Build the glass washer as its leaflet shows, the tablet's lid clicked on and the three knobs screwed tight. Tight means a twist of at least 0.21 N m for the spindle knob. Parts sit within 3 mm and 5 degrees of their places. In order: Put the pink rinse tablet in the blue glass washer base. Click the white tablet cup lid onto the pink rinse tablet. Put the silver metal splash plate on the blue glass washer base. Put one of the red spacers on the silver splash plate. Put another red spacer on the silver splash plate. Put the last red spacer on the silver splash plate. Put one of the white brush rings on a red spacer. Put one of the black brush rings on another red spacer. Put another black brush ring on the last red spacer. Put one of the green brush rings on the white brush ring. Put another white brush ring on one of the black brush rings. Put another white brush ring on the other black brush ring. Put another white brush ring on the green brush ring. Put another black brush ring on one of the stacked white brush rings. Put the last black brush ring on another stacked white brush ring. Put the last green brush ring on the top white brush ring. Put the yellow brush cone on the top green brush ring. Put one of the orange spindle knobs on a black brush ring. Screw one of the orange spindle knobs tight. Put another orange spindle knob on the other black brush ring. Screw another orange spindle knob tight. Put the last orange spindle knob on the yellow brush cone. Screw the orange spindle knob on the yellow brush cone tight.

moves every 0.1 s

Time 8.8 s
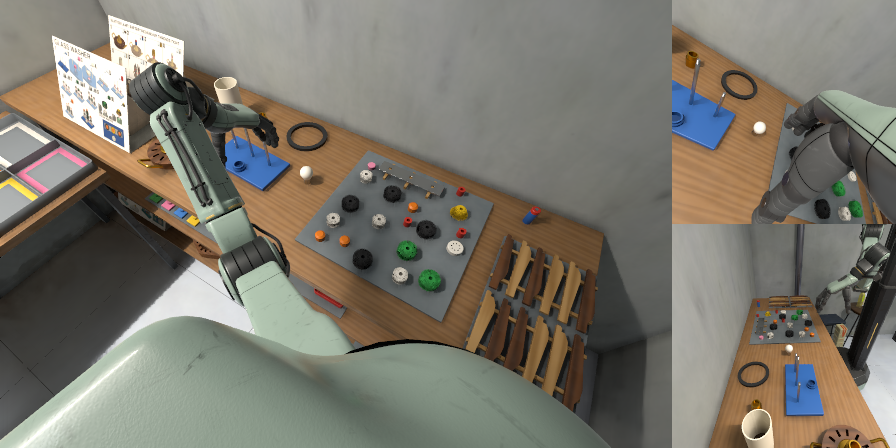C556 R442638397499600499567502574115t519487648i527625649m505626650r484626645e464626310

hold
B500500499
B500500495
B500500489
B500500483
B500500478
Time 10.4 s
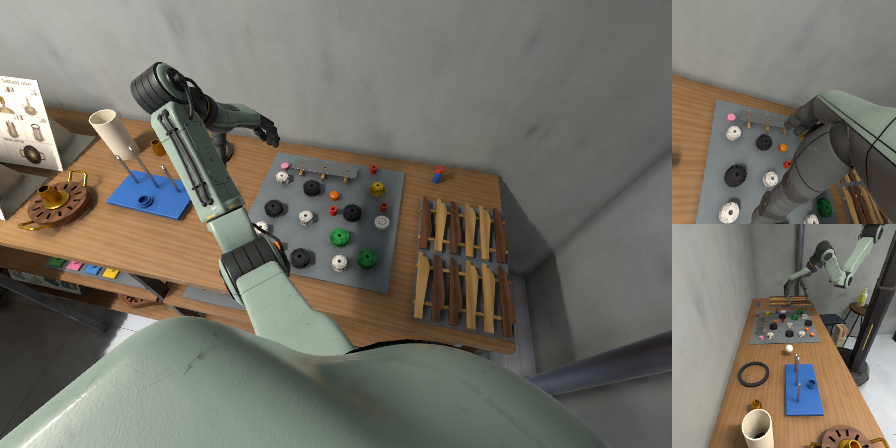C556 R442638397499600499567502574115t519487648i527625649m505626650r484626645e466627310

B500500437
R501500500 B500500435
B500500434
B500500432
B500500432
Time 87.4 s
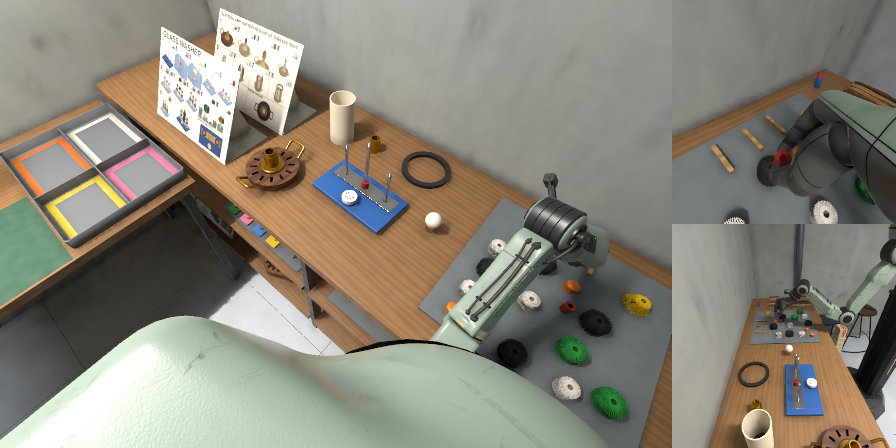C556 R625659346510591541597501474007t519537648i521573650m508554576r487551568e540657273

R458488532
R458489533
R458490535
R459491536
R461491536
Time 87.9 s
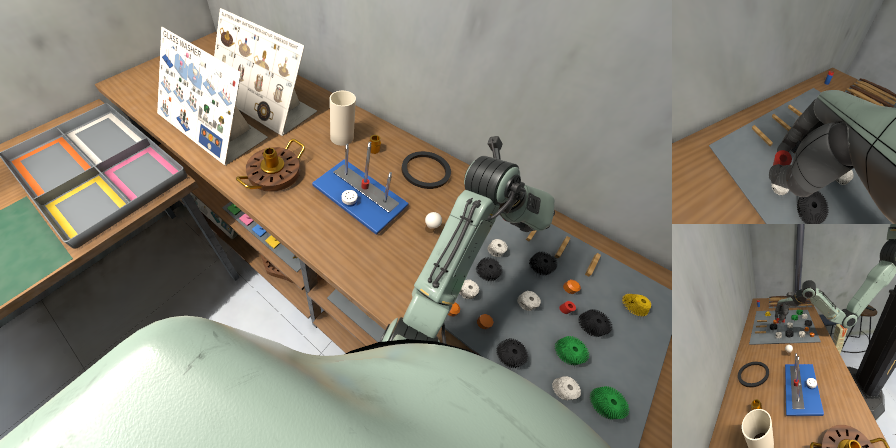C556 R604653363510591541597501474007t519537648i521573650m508554576r487551568e533655283

R461490535
R459487535
R458486534
R457486533
R456488532
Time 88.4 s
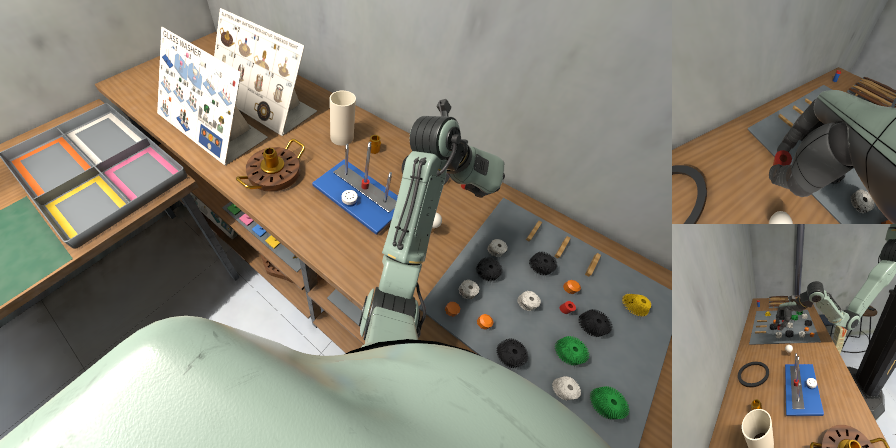C556 R581646382509591541597501474007t519537648i521573650m508554576r487551568e525649297

R457489532
R459490532
R459490532
R459492531500500500500
R458493531
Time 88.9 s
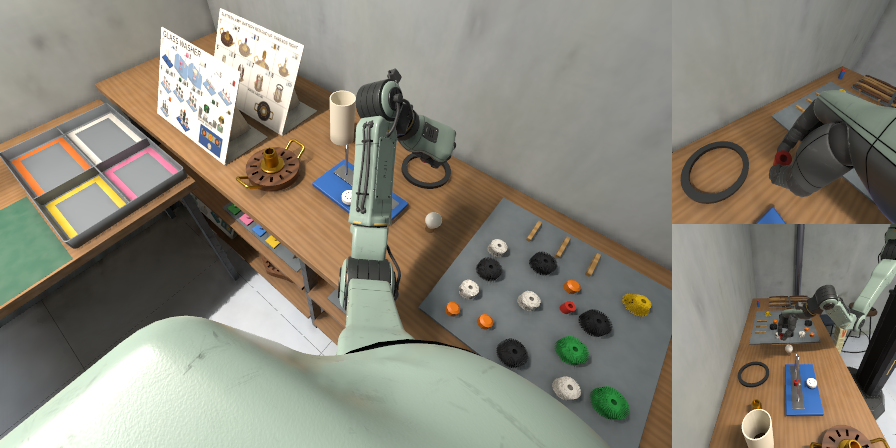C556 R555641401510591540597501474007t519537648i521573650m508554576r487551568e514641310

R457495531
R456497531t503515496i502486496
R456498531
R454500529
R453503525
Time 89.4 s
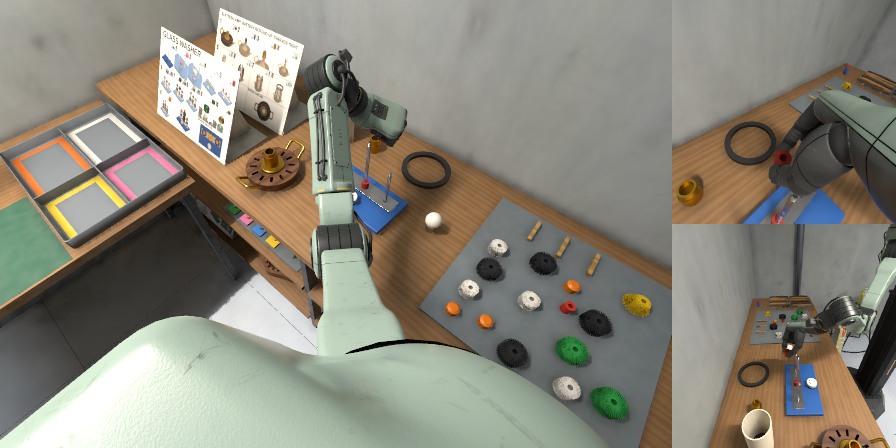C556 R529640418510591540597501474007t520538648i521574650m508554576r487551568e501629321

R453507522
R453513520501499501500
R460518514
R471519507
R483514502
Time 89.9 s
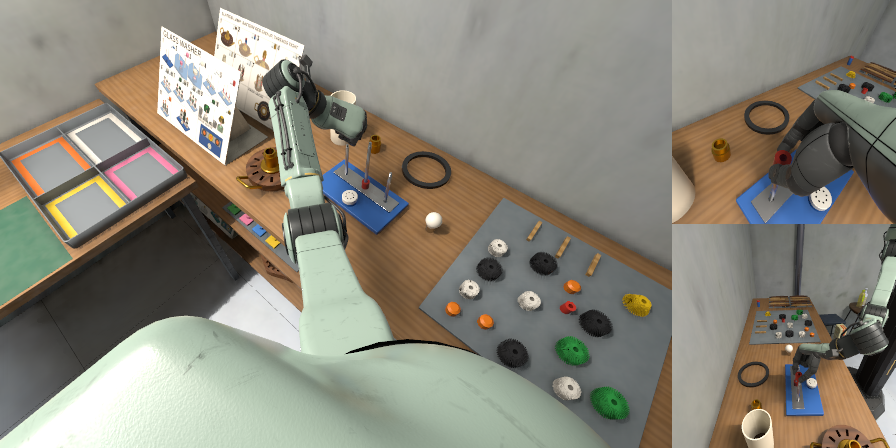C556 R508648426510591541597501474007t520538648i521574650m508554576r487551568e490620325

R493507500500498501500
hold
R501500499
hold
R501502500
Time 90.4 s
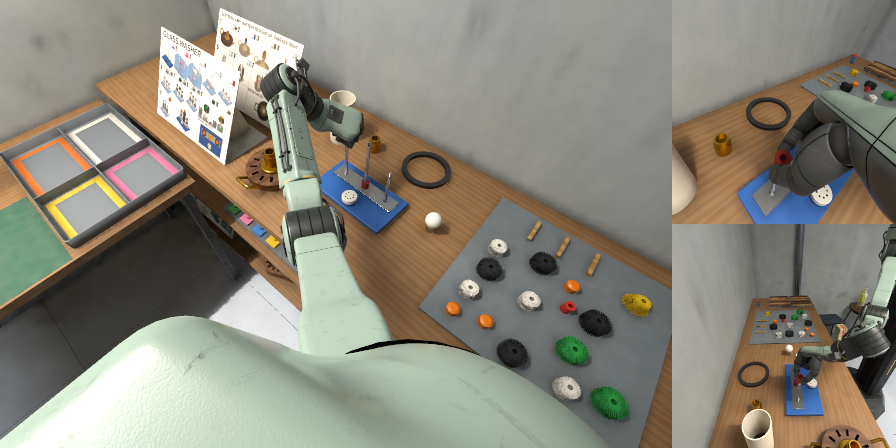C556 R507649426508591541597502476007t520538648i521574650m508554576r487551568e489621324

R501507499
R501511499
R501513499
R501521499
R502533499
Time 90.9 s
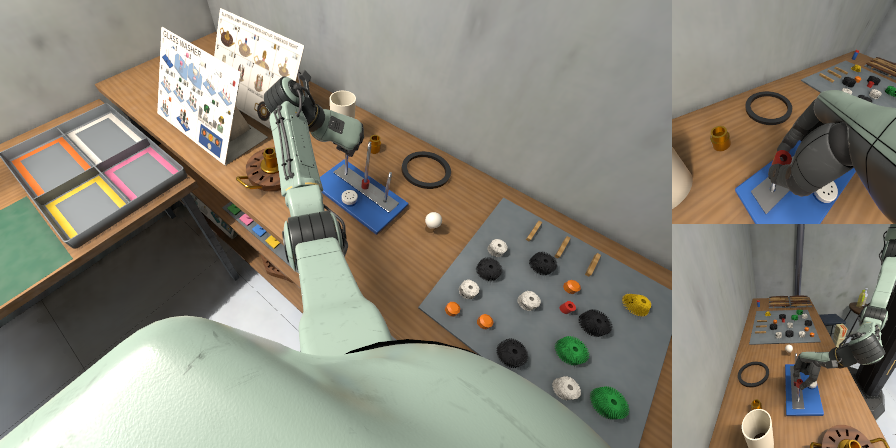C556 R507657425508591541597502476007t520538648i521573650m508554576r487551568e489623323

R501541499
R500543499
R499540498
R500533498
R500523498t500508498i501493498
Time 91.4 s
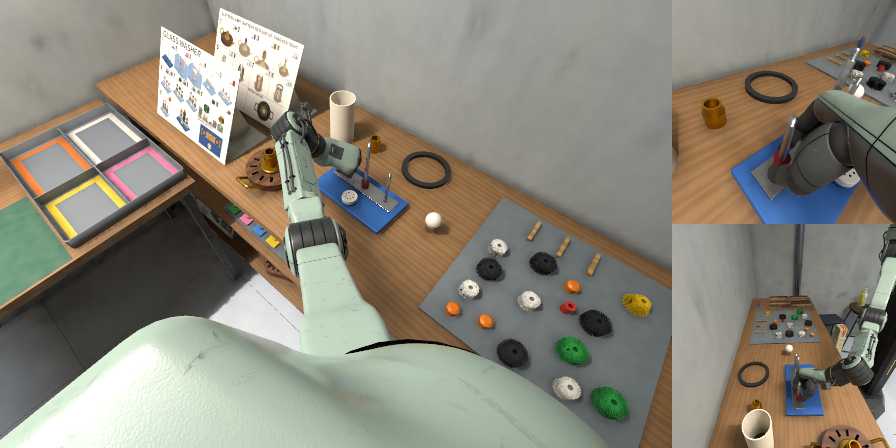C556 R507678425508591541597502476007t521537649i521573650m508554576r487551568e490626321

R500511498t499500500i500500501
R501503498i500501500
Rt500499500
Ri500500499
R500500500t500500499i500501500
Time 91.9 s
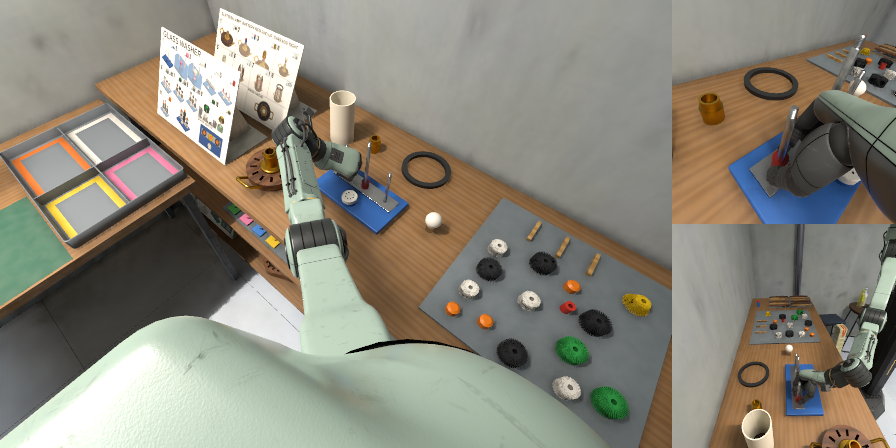C556 R507681425508591541597502476011t521534649i521575650m508554576r487551568e490626321

Rt500496500i499505500m500500501r500500501
Rt499494500i499508500m500500502r500498505
R500499500i499506500m500499508r500499506
Rt499498500m500499505r500499506
R500497500m500499509r500499506
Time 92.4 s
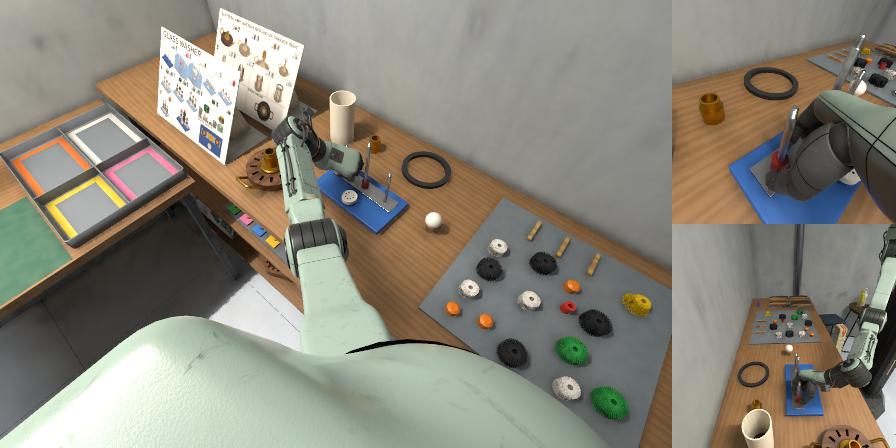C556 R507681425508591541597502476019t520529649i520583650m508553582r487550574e490626321

R500488499t499501500r500499506
R499480495m499500506r500499504
R495482485500499500500
R492488475500498499500
R494492471500498499500t500499500i500501500m500500501r500500501
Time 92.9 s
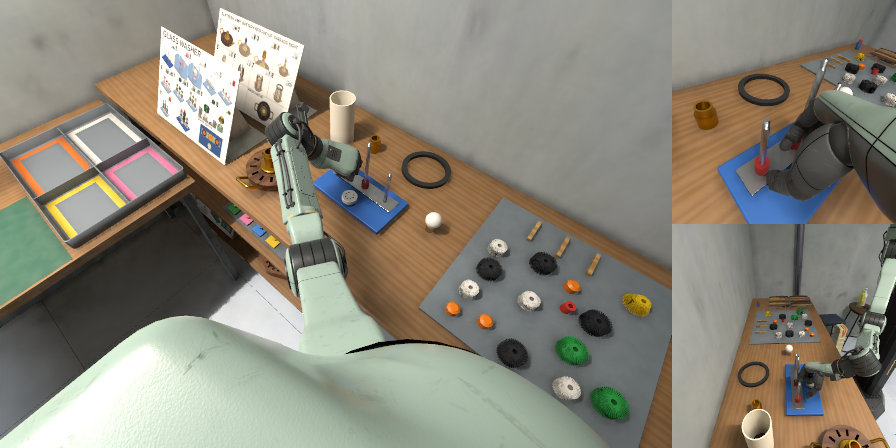C556 R505673417508591541598502478018t520530649i520583650m508552589r487549579e490633315

R503494469500497500500
R512496467500496500500
R519497466500496500500
R526498464499496500500
R532498462499495499500
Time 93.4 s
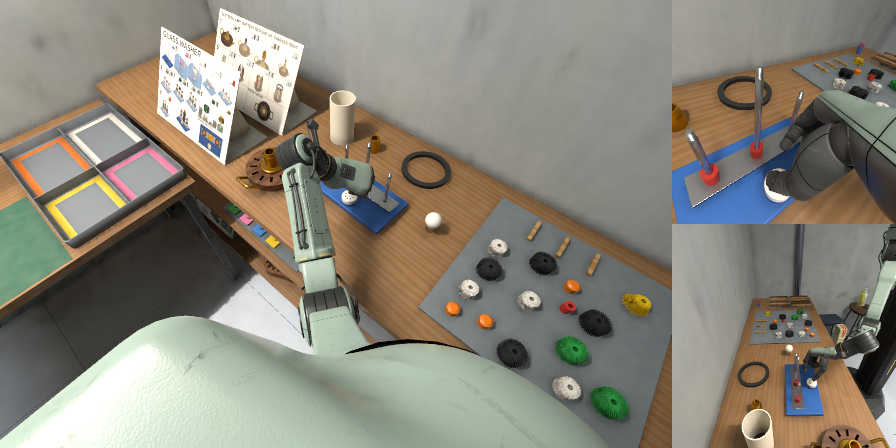C556 R513670400504591542599503485020t520529649i520584650m508552589r487549580e496649298

R537497461500495499500
R541497461500495500500
R543498462500494500500
R544499462500494499500
R544499463499495499500
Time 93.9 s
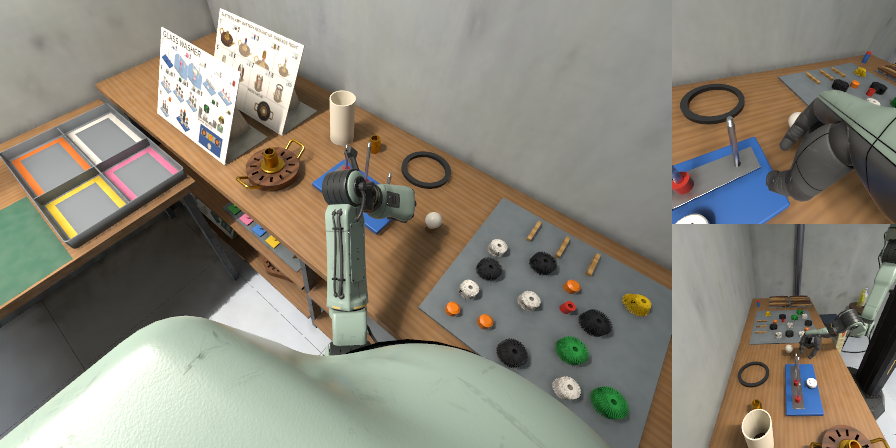C556 R538669377499591542600502497020t520529649i520584650m508552589r487549580e507661276

R544498465499495499500
R544498465500495500500
R544499465500495500500t500499500
R545498467500495499500
R545497470500495499500
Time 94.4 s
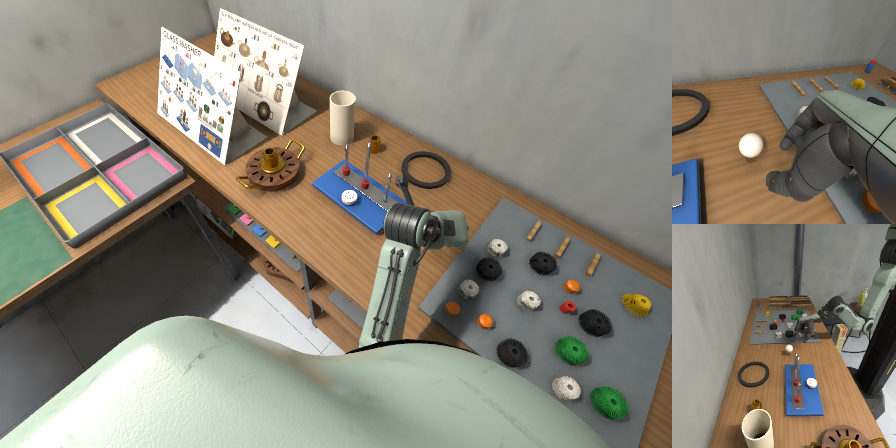C556 R562668359494591542600502508020t519528649i520584650m508552589r487549580e514666260

R546498472500496499500
R546499473500496499500
R545499471500495499500
R545500469500495500500i499501500
R545500470500495500500
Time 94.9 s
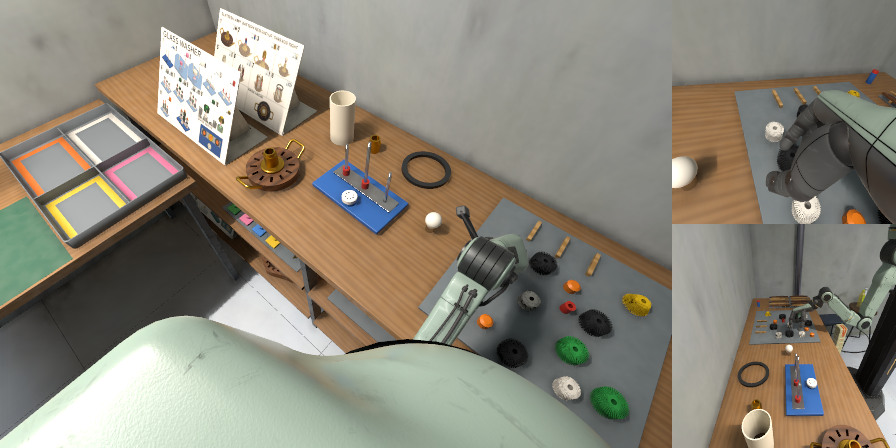C556 R588667342490591541598503519021t519528649i520584650m508552589r487549580e518666254

R545500472500495499500
R545501473500496499500
R546501472500496499500
R546502471500495499500
R546504471500495499500
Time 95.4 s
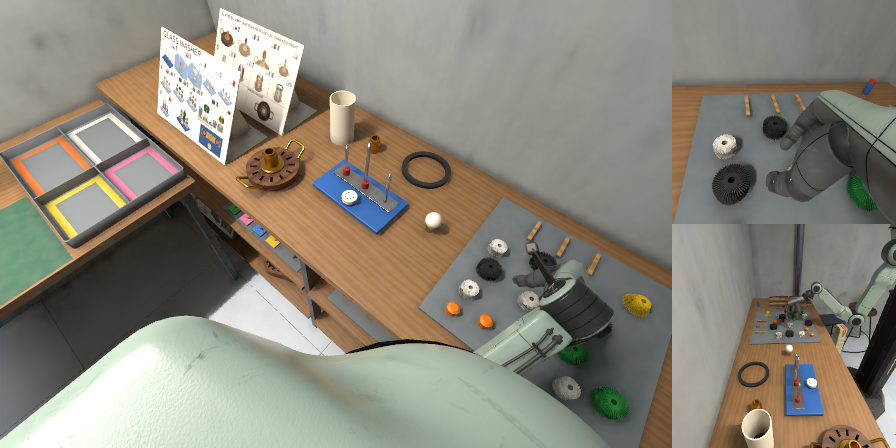C556 R611668328486590540596502528021t519528649i520585650m508552589r487549580e529665253

R547505473500495500500
R548506475499495500500
R548508474499495499500
R546511474500495499500
R537510478500496499500
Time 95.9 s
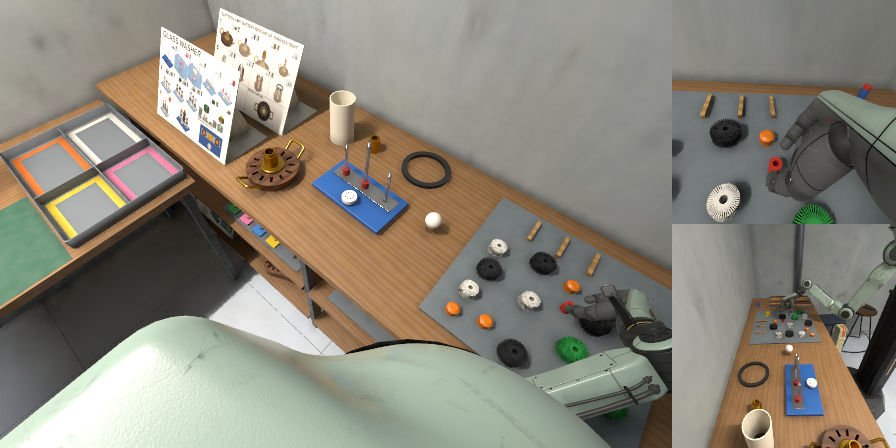C556 R639673313481590538592502539021t519528649i520585650m508552589r487549580e546660252

R526507484500498499500
R514503492
hold
hold
hold
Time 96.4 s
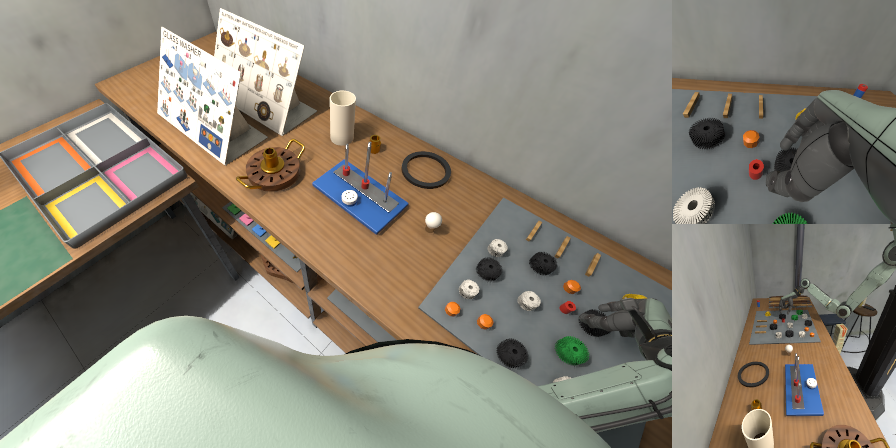C556 R645674310482591538591502540021t519528649i520585650m508552589r487549580e552658251

R500500500
R498505504
R492515512500499500500
R489523517t500502500i500497500
R490526516t500506499i501493499m500500499r500500498
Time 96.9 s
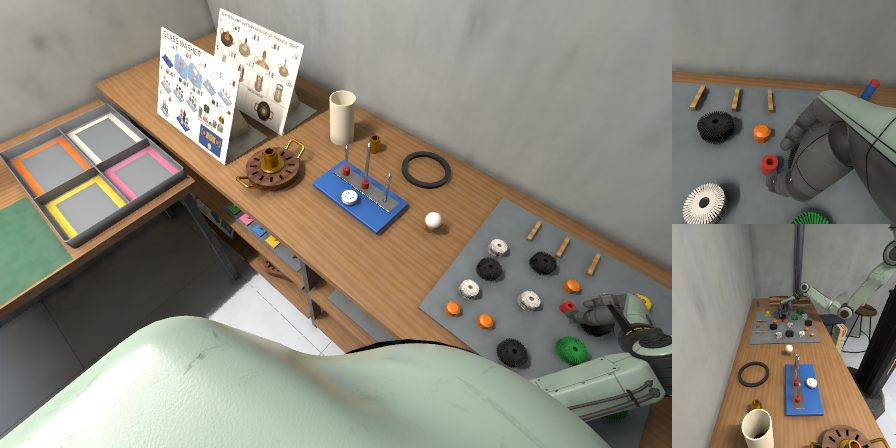C556 R641681315481591538591502541020t520529649i520583650m508552589r487549580e548659252

R493522511t500503500i501496500m500500501r500499500
R497512505t500505500i501495500m500500501
R499504501i500496500r500500501
Rt500504500i500494500
R500500500t500504500i500495500
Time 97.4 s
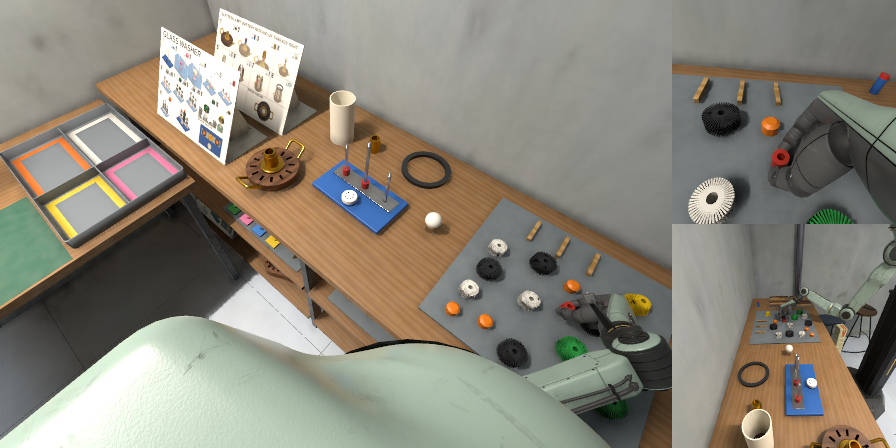C556 R640686317481591538591502541010t520535649i521576650m508552590r487548580e545660253

Rt500504500i501495500
Rt500504499i501495499m500500499r500500499
Rt501510497i502490497m500500496r500500497
Rt501515495i502485494r500500496
R499494500i502486495m500500496
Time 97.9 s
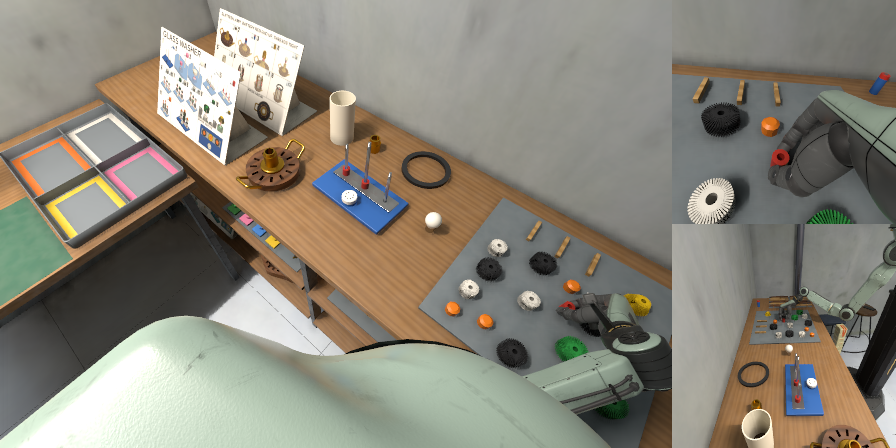C556 R640686317481591538591502541007t520536648i521573650m508552586r487548577e545660253

R498481501t501516495i502485495m500500496r500500496
R493473506500501500500t501516496m500500496
R482472515500503500500m500500496r500500497
R471476523499504500500m500500496r500501497
R464479529499504501500
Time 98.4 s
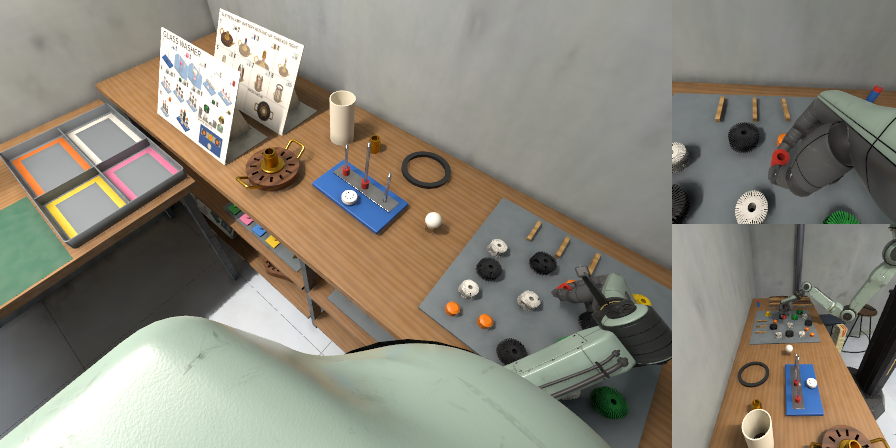C556 R630672324484591538593501536007t520537649i521573650m508553580r487549572e543661255

R461481532500505501500m500500496r500501497
R461481531500505500500
R460482530500505500500m500501497r500501497
R459483531500505501500
R458484533500505501500
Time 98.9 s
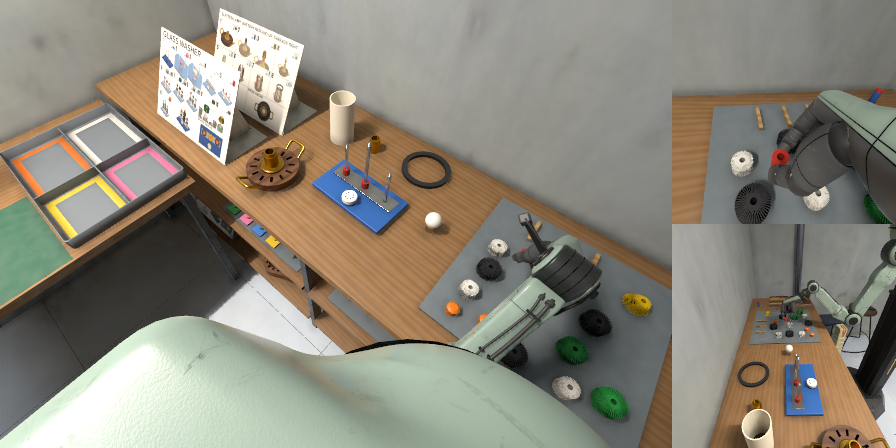C556 R608662342488591540597502526007t520537649i521573650m508553576r487550568e533663260

R459486533500505500500m500501499r500501499
R459488533500505501500
R459489532501504501500
R459489532501504500500
R458489532500505500500
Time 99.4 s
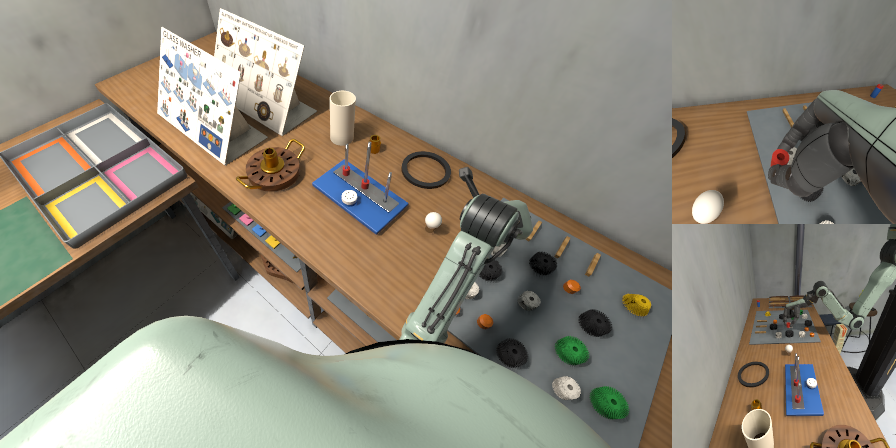C556 R585656360492591542599501516008t520537649i521573650m508554575r487551567e526662269

R458489533500505501500
R459492534500505501500
R460494534500505501500
R459494534500505501500
R458493534500505500500
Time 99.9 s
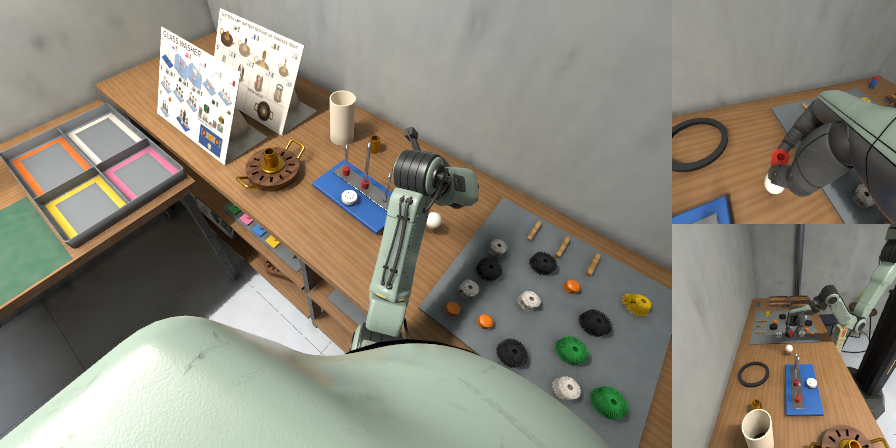C556 R564652377496591542600502506008t520537649i521573650m508554575r487551567e519658283

R457493533500505500500
R457494532500505501500
R458495532500505501500
R462497528500505500500
R470497522500504500500
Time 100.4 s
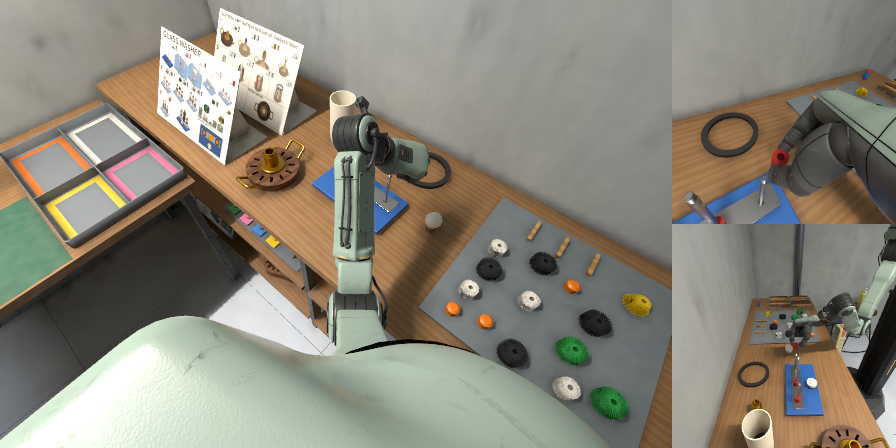C556 R541649394501591542600501495008t520537649i521573650m508554575r487551567e508650298

R481498513
R492499505
hold
hold
hold
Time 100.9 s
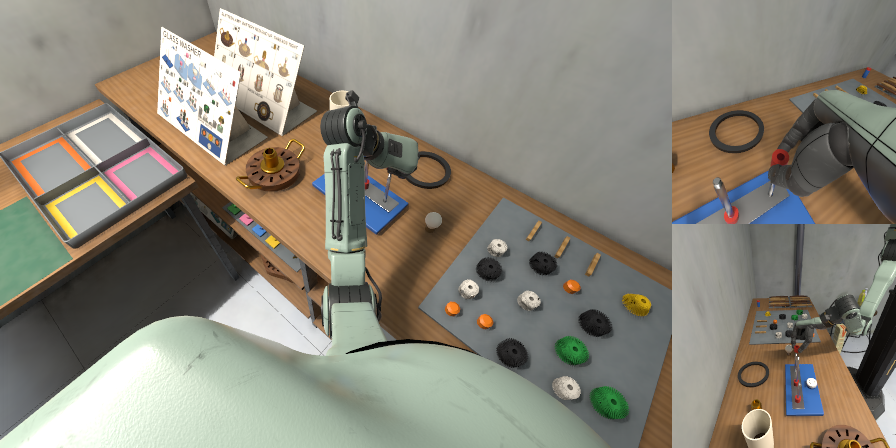C556 R536648397501591542600502494008t520537649i521573650m508554575r487551567e506648301

hold
R501506500
R501512500500501500500
R501514499
R501516499
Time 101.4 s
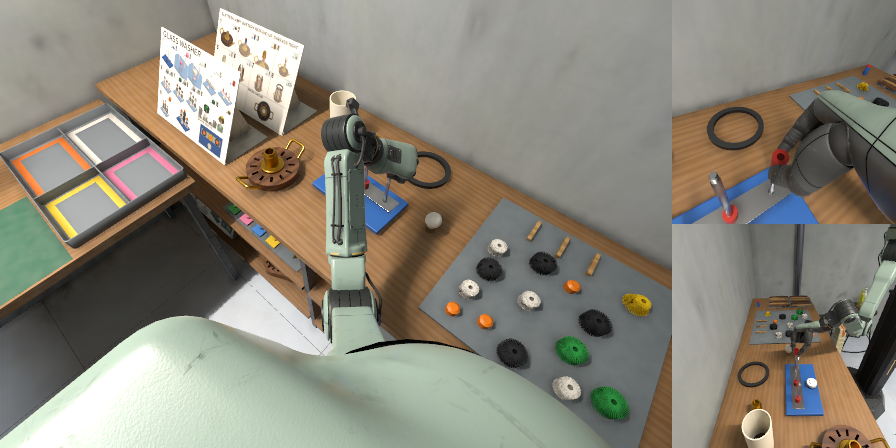C556 R536653397501591542600502493008t520537649i521573650m508554575r487551567e506650299

R501525500
R501535501
R501542500
R499546499
R499541499
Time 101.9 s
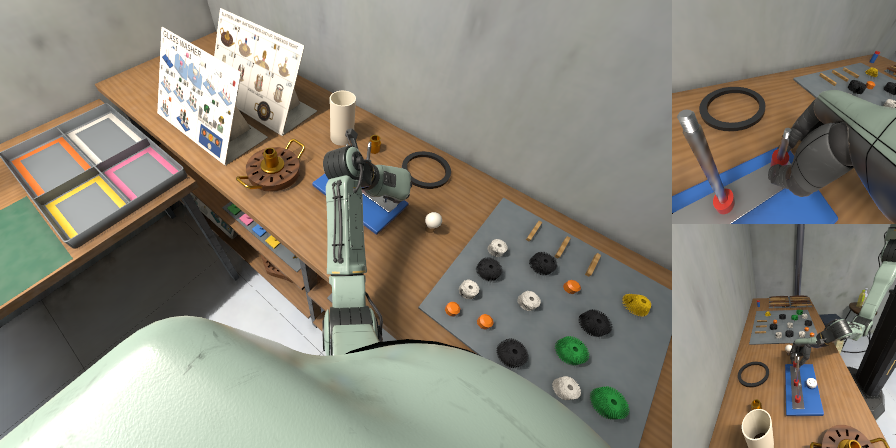C556 R536675397501591542600502493008t520537649i521573650m508554575r487551567e507654291

R499531500t501512497i502489497
R499518499t500504499i500496499
R500507499t500499500i500501500
hold
Rt500499500
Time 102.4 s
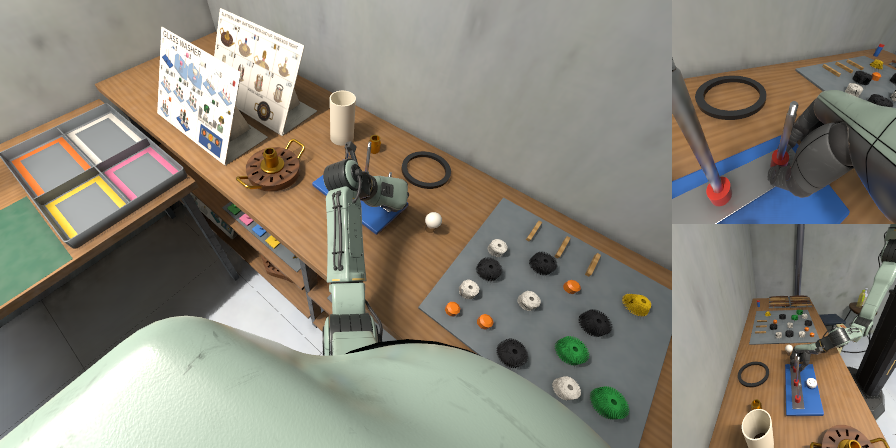C556 R536682397501591542600502493011t520535649i521575650m508554575r487551567e507656288

Rt500499500i500500499
Rt500497500i499502500
Rt500494500i499507500m500498503r500499504
Rt500495500m500499505r500497507
Rt500498500m500499510r500497508
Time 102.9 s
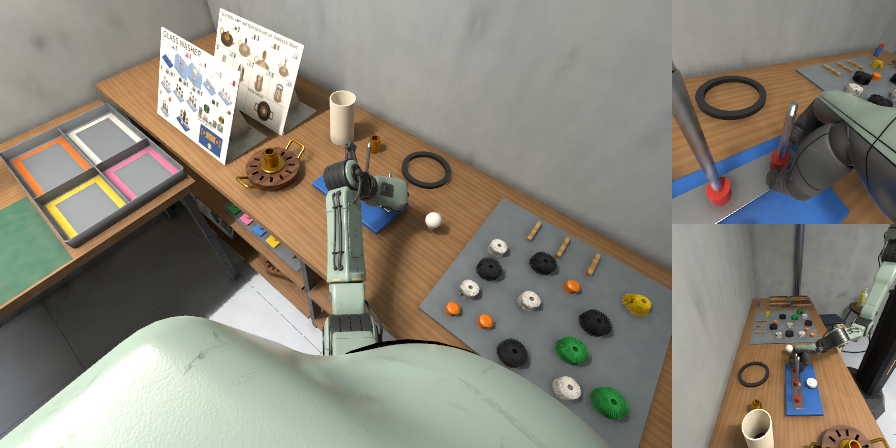C556 R536682397501591542600502493019t520529649i520582650m508553579r487549572e507656288

R500498500r500499507
R501488499500499500500m500500504r500500505
R503477495500497500500t500499500i500501500m500500503r500500504
R512476486500492500500t500498500
R521480476500487500500i500501500m500500503
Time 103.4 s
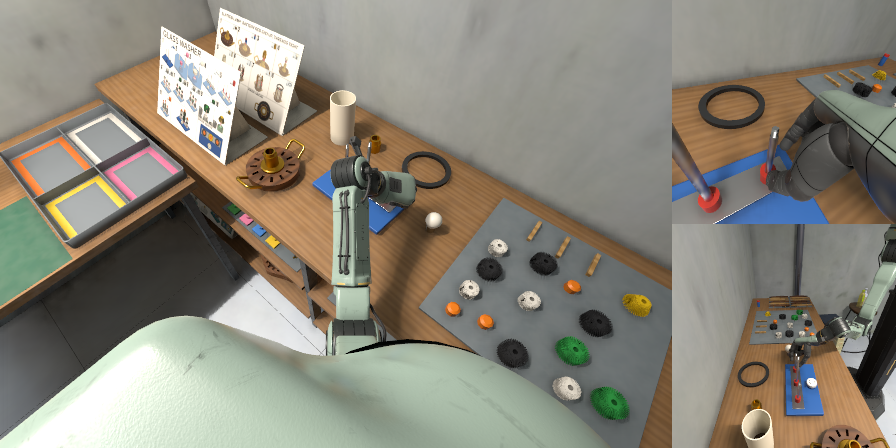C556 R540673393497591542600502502020t520529649i520584650m508552587r487548580e508657286

R525484471500484500500t500497500i499503500m500500503
R525487469500482500500t500499500i499501500
R525489468500481500500t500496500i499504500
R526491468500482500500t500499500i500501500
R526495468500482500500t500496500i500503500
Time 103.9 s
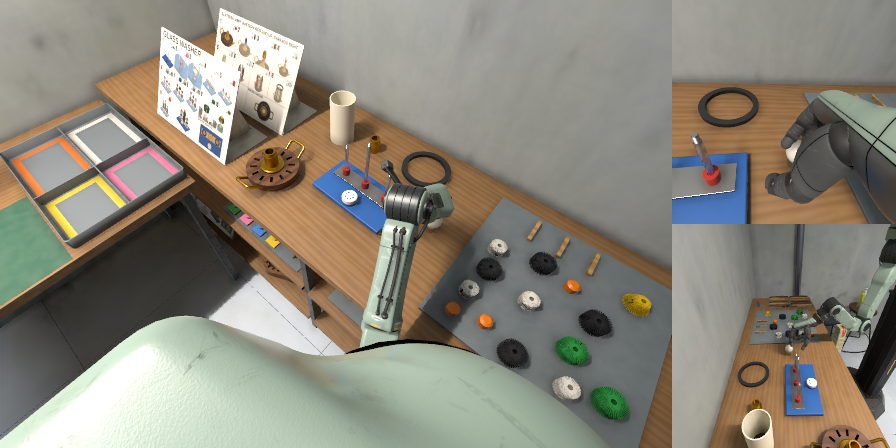C556 R553666375483591539593502536025t519525649i519587650m508552589r487548580e516663269

R526498466500482500500t500499500i500501500
R527500466500482500500t500496500i500503500
R528502466500482500500t500499500i500501500
R527504466500482500500t500496500i500503500
R527506466500482500500t500499500i500501500
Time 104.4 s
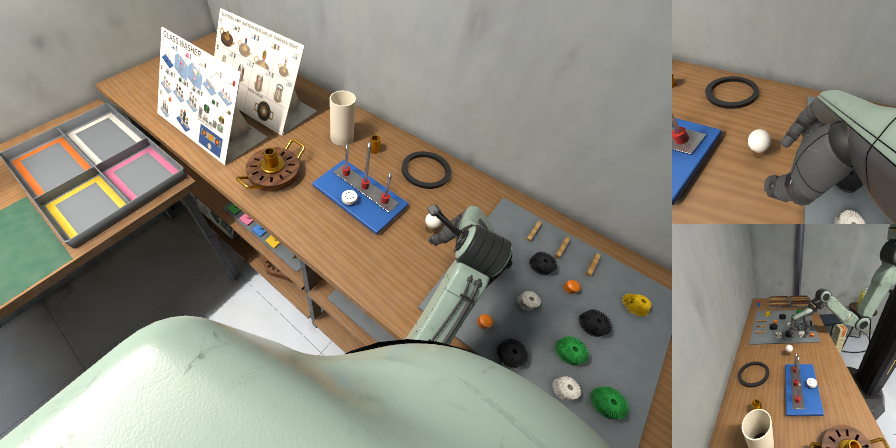C556 R567667356471591531575502567030t519522649i520590650m508552589r487548580e520666258

R528507466500482500500t500497500i500503500
R530507466500481500500
R530506466499481500500i500502500
R530506466499482500500
R528506468499482500500
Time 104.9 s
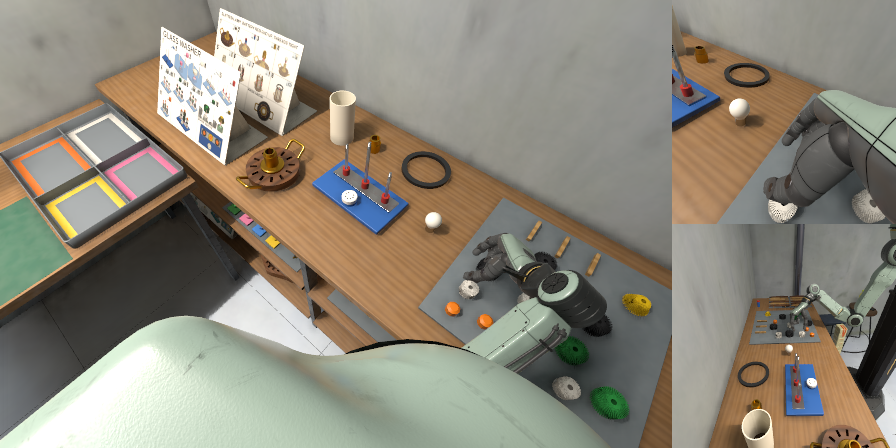C556 R583671336462591519546501589034t519520649i520593650m508552589r487548580e530664255

R525506470499482500500
R520505475499485500500
R514505482499490500500
R507503491500495500500
hold
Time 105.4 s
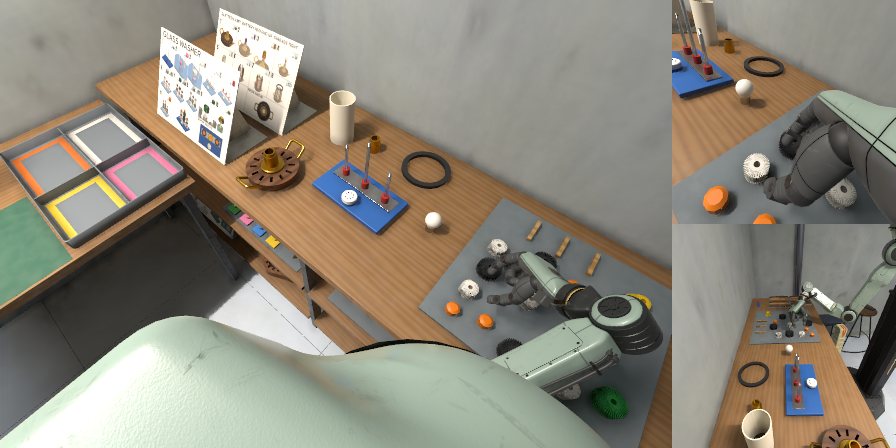C556 R591673326459590511528501596034t519520649i520593650m508552590r487548580e541661256

hold
R488511504499500500500
R478522507499499500500t500502500i500498500
R478526506t500505500i500496500
R485523504t500502500i500499500
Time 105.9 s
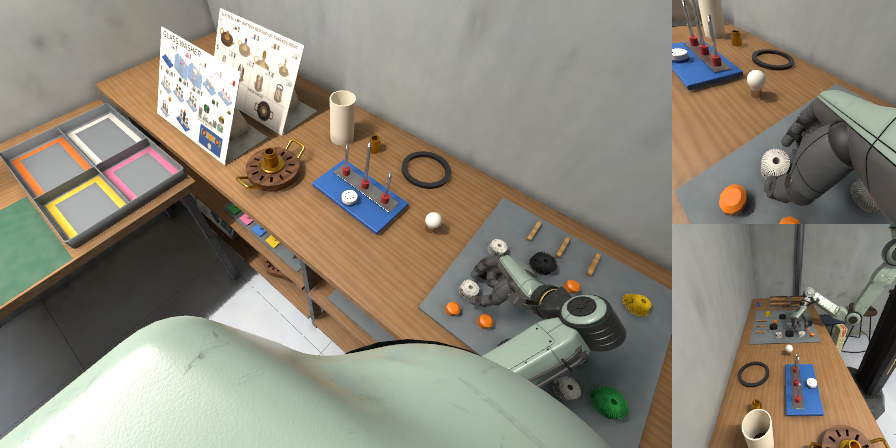C556 R584682328459591509527502596030t519523649i520590650m508552589r487548580e534664254

R492515502t500504500i500497500
R498506500t500504500i500495500
R500502500
Rt500504500i500495500
Rt500504500i500495500
